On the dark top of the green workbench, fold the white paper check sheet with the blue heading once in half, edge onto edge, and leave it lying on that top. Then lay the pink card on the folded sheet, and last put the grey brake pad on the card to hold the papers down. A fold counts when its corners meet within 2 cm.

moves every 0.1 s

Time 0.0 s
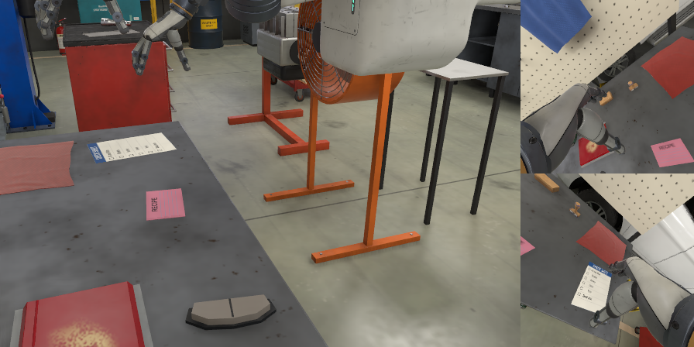C525 R435567548499600500406499465096t515488623i521606624m504606625r487607622l472604602e497470581 L424531453500600500594500535096t515512623i521394624m504394625r487393622l472396602e494511421

hold
Lt507496501i500497499m500499500
Lt537474501i501491496m500491499r500496499
Lt557443487i503475486m500478495r499487495l497496497
Lt548419466i505470479m500462483r497472485l494491493
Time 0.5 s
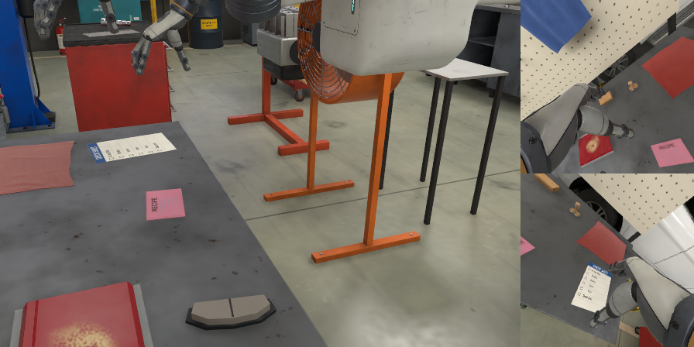C525 R435567548500600500406499465096t515488623i521606624m504606625r487607622l472604602e497470581 L424531453500600500594500535088t554486623i522384620m504383624r487388620l471395602e494511421

Lt508414454i504473478m500466480r496470480l490484486
Lt485441465i503485485m500479484r496480485l491484485
Lt480471483m500492492r498491491l494490489
Lt488491496m501497497r499496495
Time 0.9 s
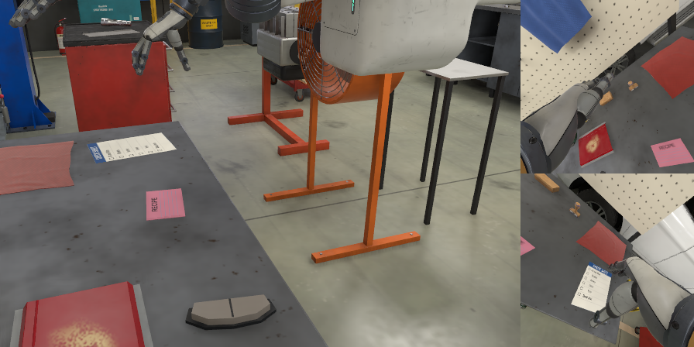C525 R435567548500600500406499465096t515488623i521606624m504606625r487607622l472604602e497470581 L424531453500600500594500535032t563400576i526360602m504348604r483358600l461380589e494511421

Rt500501500i500499500m500499500r500499500l500499500 Lt493496498l499497496
R507508501t500505501i500495501m500495500r500495500l500497502 L504505502500505501500m500499499l499497497
R519521502500499500500i500493501m500494500r500494500l500496502 L510512507501512503500e508510482
R521530501500498499500t500513501i500487501m500488500r500488500l500493504 L515517510501516504500l499498497e511513477
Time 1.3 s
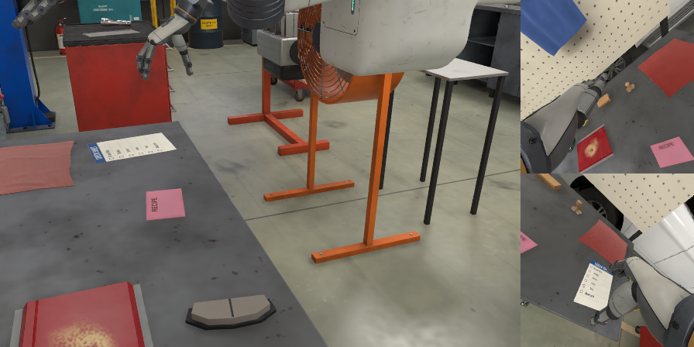C525 R439571549500600500406500465094t515492624i521600625m504602625r488602622l472602604e500475585 L426533455498600500596502526029t556396574i527360601m504347602r482355597l460378586e496513418

R515532500500498499500t500508500i500494500m500488500r500488500l501494503 L516519510501517503500l500498498e513517480
R506533502501498499500t500512500i500489500m500488500r500488500l501494503 L515522510502518503500l500500499
R497531503501498499500t500505500i500497500m500499500r500494500l500493503 L515522509502518503500
R491528505501497499500t500517500i500490500m500496500r500495500l500492502 L514521508502516503500
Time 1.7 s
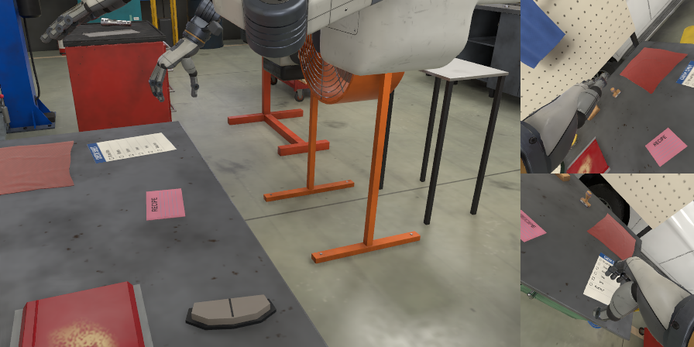C525 R442586550501600500408501462069t515505624i521588626m504589625r488588622l472593608e500489588 L433542459493600503600507500029t556396574i527360601m504346602r482355597l460377585e502522410

R488524506501497499500t500505500i500496500m500495500r500495500l500492501 L512519508501513503500
R485523507501498499500t500505500i500495500m500493500r500495500l500495500 L510518507501512503500
R483520508t500502500i500496500m500494500r500495500l500495500 L509517506501511502500i500497496
R483518508500499500500i500495500m500495500r500495500l500494500 L509516505501510502500
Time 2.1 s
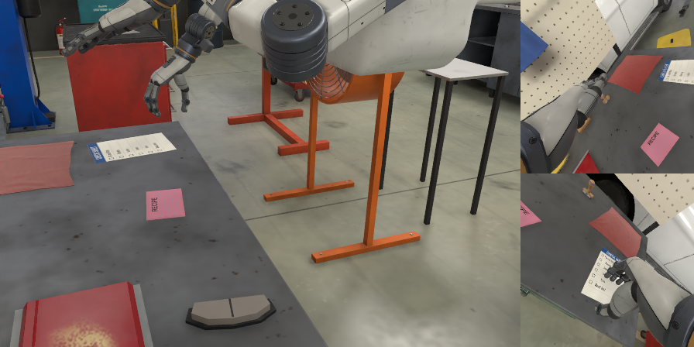C525 R436596553503600501409503460054t515513625i521582626m504583625r488582622l472584609e499503589 L437550462490599506597511481029t556396574i527360601m504346602r482355597l460377585e508528405

R482516507500498500500t500503500i500495500m500495500r500495500 L508516505501510502500
R480517507501497499500t500503500i500495500m500495500r500495500l500495500 L508518505501510502500
R474521510501497499500t500504500i500496500m500495500l500497500 L510524507501513503500
R472523510501497500500m500499500r500498500 L513531508501516503500
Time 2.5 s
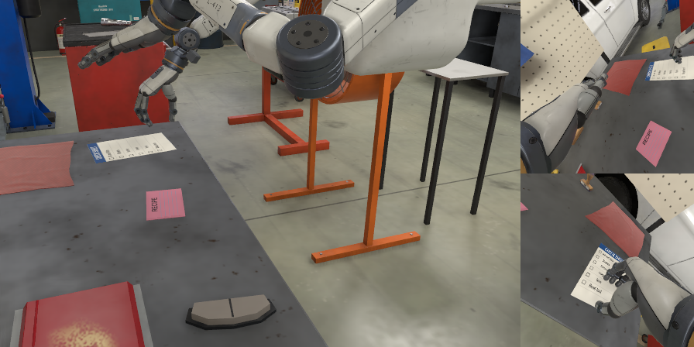C525 R426604557505600502410505457044t515517625i521576626m504576625r488576622l472577609e500521585 L441559465487599510592516464029t556396574i526360601m504346602r482355597l460377585e513533403

R483514505501498500500t501517497i500490498m500495499 L514537509502517503500
Rt500506499i500496499m500497499 L513540508502517504500
Rt500497500i500502500m500499500 L513545508501517504500
R500500501 L513548508501517504500e511508497
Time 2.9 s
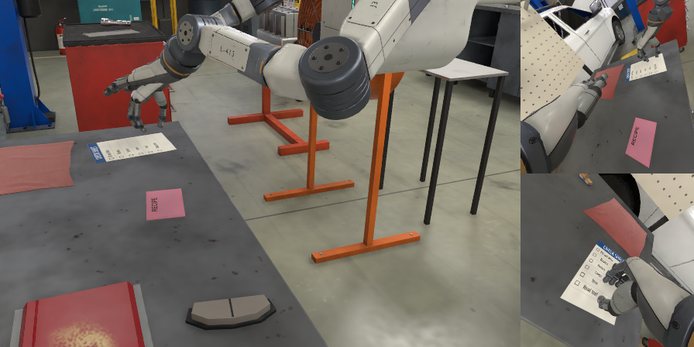C525 R422607558505600502411505456032t515525624i521571625m504573625r488575622l472577609e498527581 L447576469485598515579521442029t556396574i526360601m504346602r482355597l460377585e521539401

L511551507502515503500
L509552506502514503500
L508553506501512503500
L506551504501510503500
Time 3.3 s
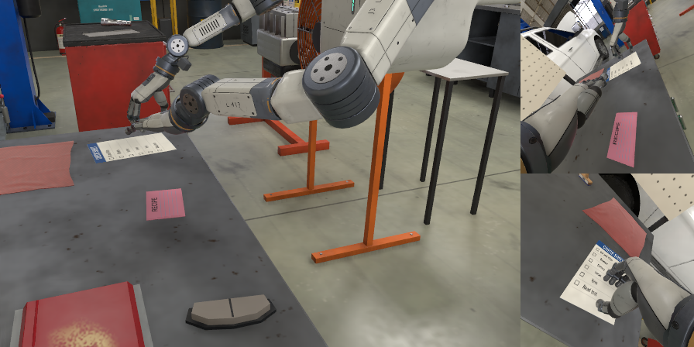C525 R422608558505600503411505456040t515520624i521574625m504574625r488575622l472577609e498527581 L451599473485597520564526427029t556396574i526360601m504346602r482355597l460377585e522542403

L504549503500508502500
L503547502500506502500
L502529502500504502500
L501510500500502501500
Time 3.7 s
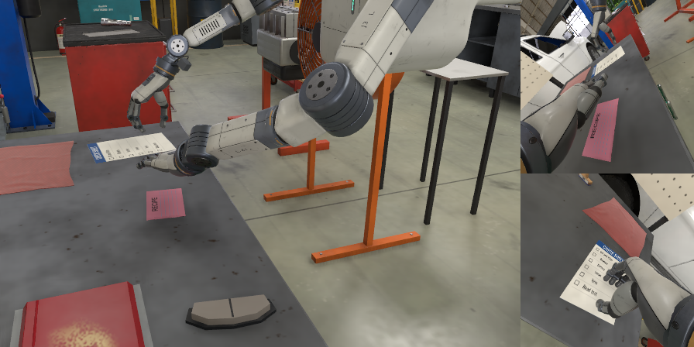C525 R422608558505600503411505456040t515520624i521574625m504574625r488575622l472577609e498527581 L453618474484596522556527422029t556396574i526360601m504346602r482355597l460377585e523549411

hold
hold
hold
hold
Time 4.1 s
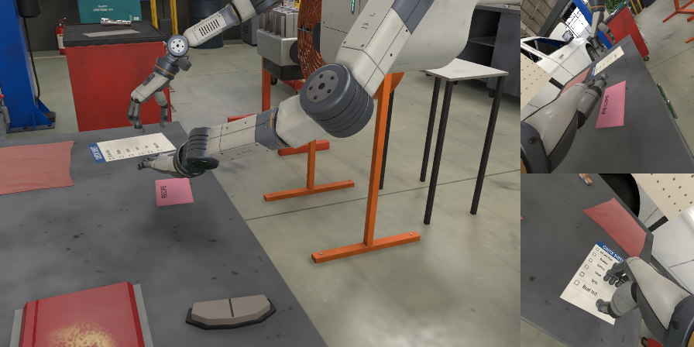C525 R422608558505600503411505456040t515520624i521574625m504574625r488575622l472577609e498527581 L453618474484596523555527421029t556396574i526360601m504346602r482355597l460377585e523549412

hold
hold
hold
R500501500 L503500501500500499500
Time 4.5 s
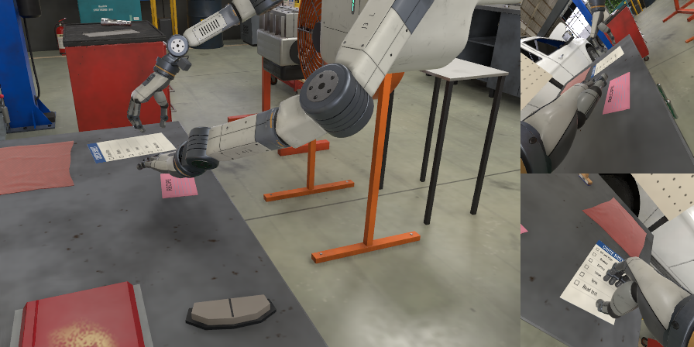C525 R422608558505600503411505456040t515520624i521574625m504574625r488575622l472577609e498527581 L453618474484596522555527421029t556396574i526360601m504346602r482355597l460377585e523549412

R501504500 L518503504499499494500
R501507500 L531507507498499490500
R501510500 L530510506498499490500
R501511500 L521511504499499493500
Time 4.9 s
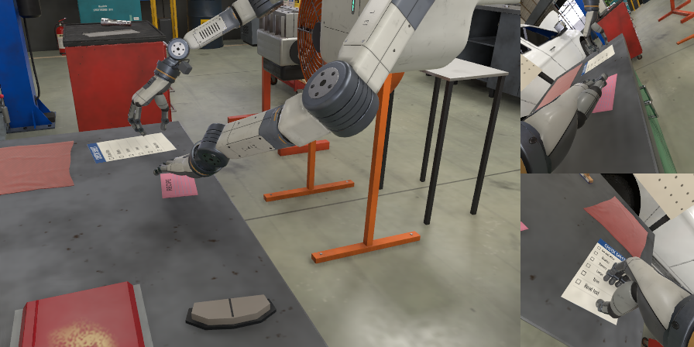C525 R422610558505600502411505456040t515520624i521574625m504574625r488575622l472577609e498529580 L463621476495598520559519422029t556396574i526360601m504346602r482355597l460377585e524548408

R501513500 L510512502
R500514500 L504514501
R500513499 L500513500
R500511500 L500512500
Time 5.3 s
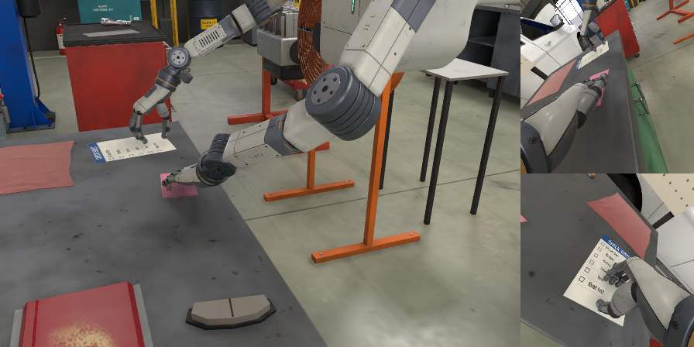C525 R422616558505600502411505456040t515520624i521574625m504574625r488575622l472577609e498534577 L466627476497598520560517422029t556396574i526360601m504346602r482355597l460377585e525550411

R500507500
L500502500
hold
hold
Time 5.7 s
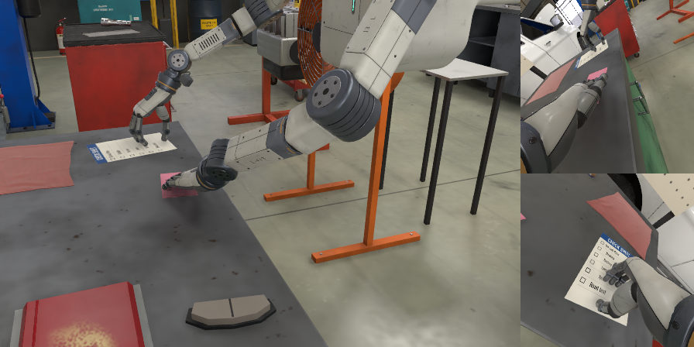C525 R422617558504600502410505456039t515520624i521573625m504574625r488575622l472577609e498535576 L466628476497598520560518422029t556396574i526360601m504346602r482355597l460377585e525551412

Ri500502501
Rm500501501
Ri500503501 L500501500
Rm500501500 L500503500
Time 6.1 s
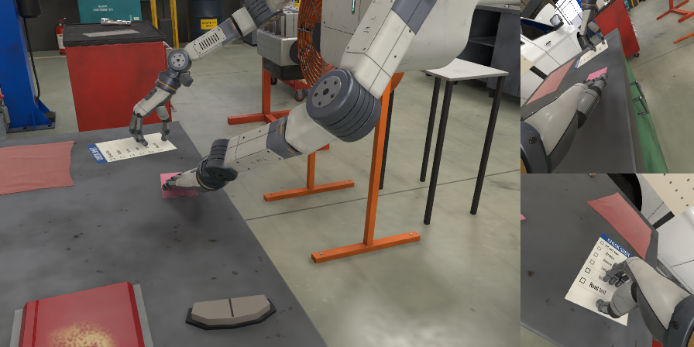C525 R422617558504600502410505456039t515520624i521573625m504574625r488575622l472577609e498535577 L466629476497598520560518422029t556396574i526359601m504346602r482355597l460377585e525551412

L499503500
Ri500504500
hold
L500501500m500501501
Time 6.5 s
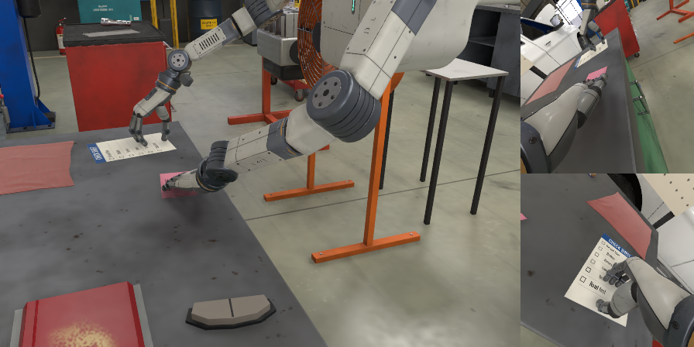C525 R422617558504600502410505456040t515520624i521574625m504574625r488575622l472577609e498535577 L466629476497598520560518422029t556396574i526359601m504346601r482355597l460377585e525551413

hold
hold
hold
Ri501504501 L502501494
L504502487
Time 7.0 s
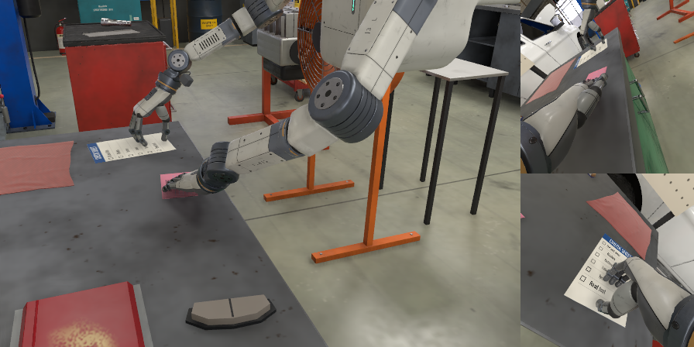C525 R422617558504600502410505456040t515519624i521574625m504575625r488575622l472577609e498535577 L467629474497598520560518422029t556396574i526359600m504346601r482355597l460377585e526552412

L506502481m500501502
L508501476e510496484
L509501472i500497496
L509501472m500504504r500500501
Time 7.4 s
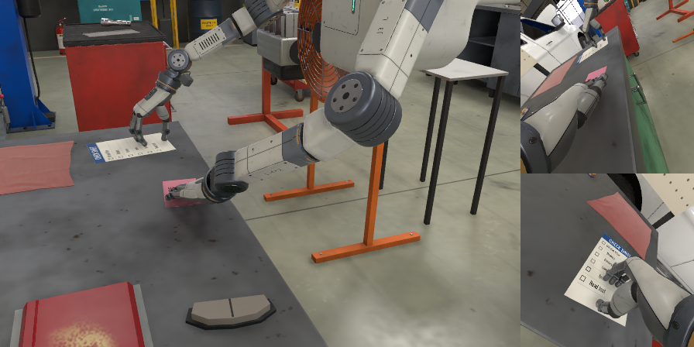C525 R422617558504600502410505456040t515519624i521574626m504575625r488575622l472577609e498535577 L471629464497598520560518422030t556396574i526359600m504346601r482355597l460377585e531551406

Ri500503500 L509501475m500505505
L507501480m500504503
L505502484m500501501
L503501491
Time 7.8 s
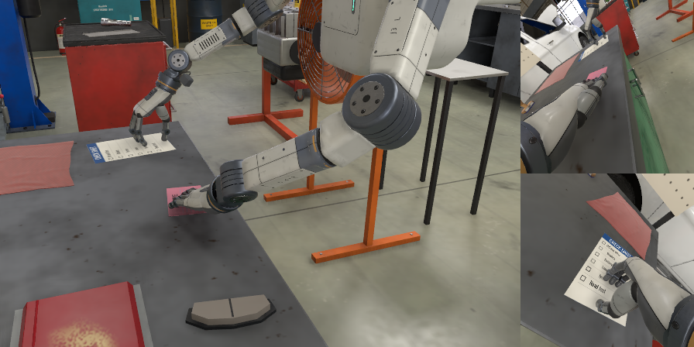C525 R422617558504600502410505456040t515519624i521575625m504575625r488575622l472577609e498535577 L474629456497598520560518422029t556396574i526359600m505346601r482355597l460377585e536550402

L501494496r500499499
Ri499503501 L499487499r500501500
L492486503500500502500m499500500r500501500
L484489509501500504500
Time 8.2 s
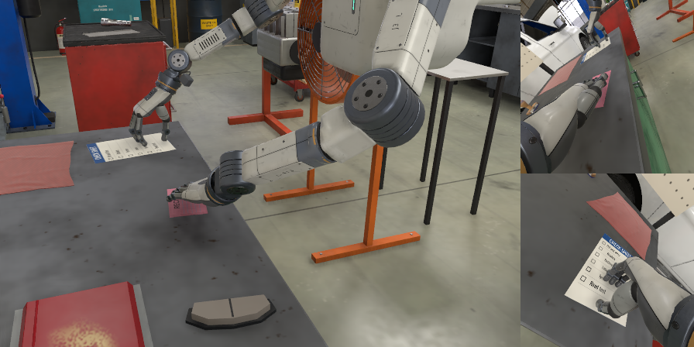C525 R422617558504600502410505456040t515519624i521574626m504575625r488575622l472577609e498535577 L472624457495598521559519422029t556396574i526359600m504347603r482356597l460377585e536548399

L472491515502501508500m500499499
L466494518502502511500
Ri500503500 L477497513501501508500
hold
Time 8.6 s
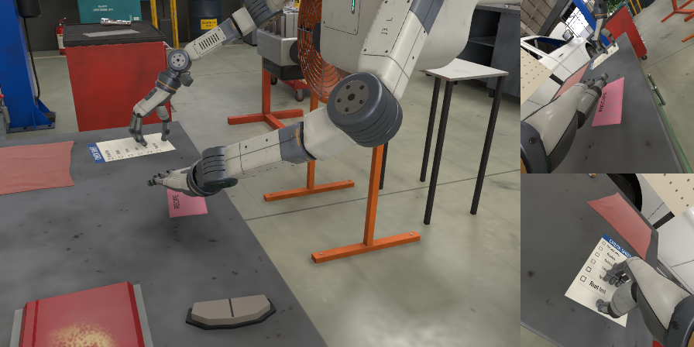C525 R422617557504600502411505456040t515519624i521574625m504575625r488575622l472577609e498535577 L460622462484596523555528421029t556396574i526359600m504346602r482355597l460377585e532551406

Ri501503500
hold
hold
R504503498
R509504494
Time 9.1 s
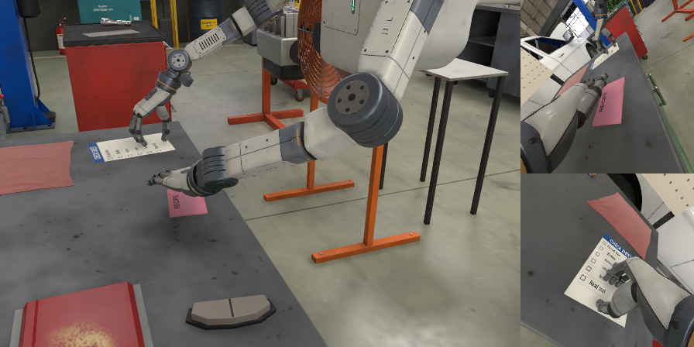C525 R422617557504600502410504456041t515519624i521575625m504575625r488575622l472577609e498534577 L460622462484596523555528421029t556396574i526359600m504346602r482355597l460377585e532551406

R514504488500501499500i500502501m500499500
R519504484
R523504481500501499500i500500501
R525504478500502498500
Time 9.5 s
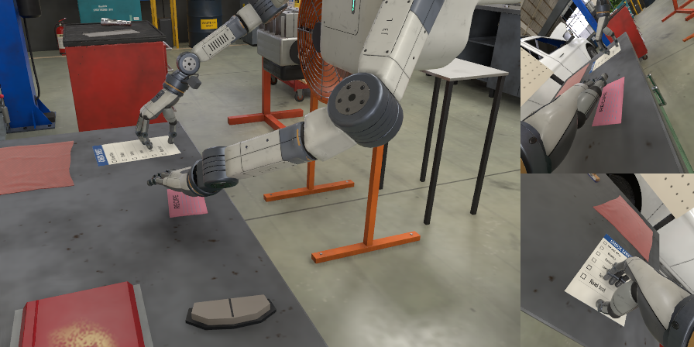C525 R428617551503600502410503457041t515519624i521577626m504574625r488575622l472577609e501532580 L461622462484596523555528421029t556396574i526359600m504346602r482355597l460377585e532551406

R528504476501502498500i501498500m500501500
R528504476501502498500
R528504475500502498500i501498500
R527504476500502498500
